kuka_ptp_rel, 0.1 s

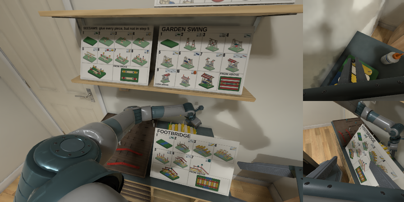R joints 53 44 -40 143 -87 78 -3, 393 -61 344, -1 71 -71, 100 1 0, 113. L joints 54 32 -63 83 -132 64 24, 773 185 76, 46 -18 -87, -37 -93 0, 12. Torso joints 821. Base. Head 42 36. Camera 121 58 742, 60 54 -59, 67 -74 0

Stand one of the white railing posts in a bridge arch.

L: GRIP(9.5)
